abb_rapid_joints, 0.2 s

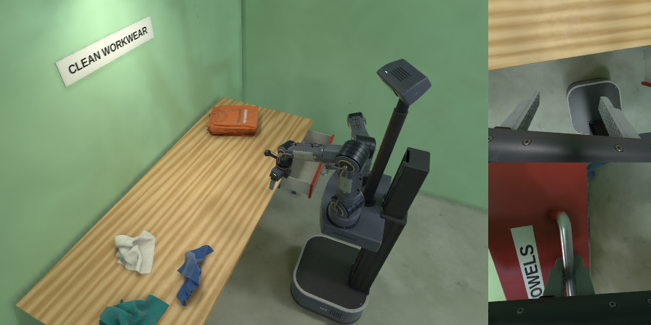R joints 77 82 -22 93 106 87 -99, 234 -474 684, 92 0 -40, -40 0 -92, 12. L joints -32 7 -19 116 -21 53 8, 389 180 1091, 17 -5 -98, -26 -97 0, 80. Torso joints 579. Base. Camera 96 1198 2184, 31 -67 -68, -91 -41 -1
T_ROB_R: MoveAbsJ [77.0,81.8,-21.7,92.6,106.4,86.5,-99.0], vmax, fine, tool0;
T_ROB_R: g_MoveTo 11.7;
T_ROB_L: MoveAbsJ [-31.8,6.7,-19.3,116.5,-20.9,53.1,8.3], vmax, fine, tool0;
T_ROB_L: g_MoveTo 80.1;
Set_torso [578.8];
Set_base [0.0,0.0,0.0];

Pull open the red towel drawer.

T_ROB_R: MoveAbsJ [77.9,81.8,-22.4,92.2,105.8,86.9,-98.9], vmax, fine, tool0;
T_ROB_R: g_MoveTo 0.0;
Set_base [0.0,0.1,0.0];
